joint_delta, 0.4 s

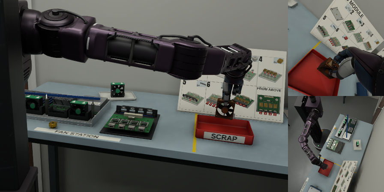R joints 115 107 -115 63 100 -52 -28, 285 -686 119, 0 0 -100, 94 -34 0, 20, tips 13 21 105, 20 54 105, 6 54 106, -9 36 47, -18 35 43. Torso joints 706. Base. Camera -673 -312 447, 95 -9 -31, -7 -100 5

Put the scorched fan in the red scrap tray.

R527495389478564572458485t501519494i498490497m499491496r500500500l500500500 B500500500
